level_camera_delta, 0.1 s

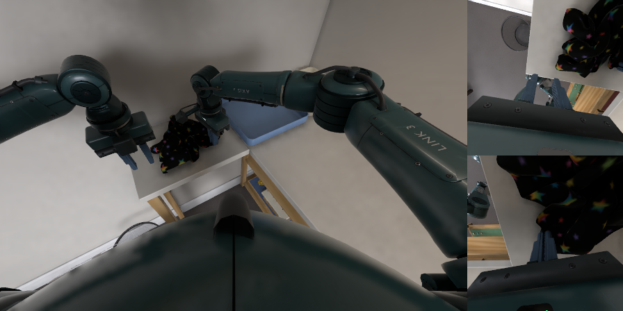R -66 435 412, 0 100 0, -67 0 74, 2. L -229 352 262, 0 100 1, 88 0 48, 30. Base. Head 0 52. Camera 1249, 0 78 62, 100 0 0

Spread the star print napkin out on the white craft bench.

R502477501500502500501 L506508509500500500500 B500500500 E501499
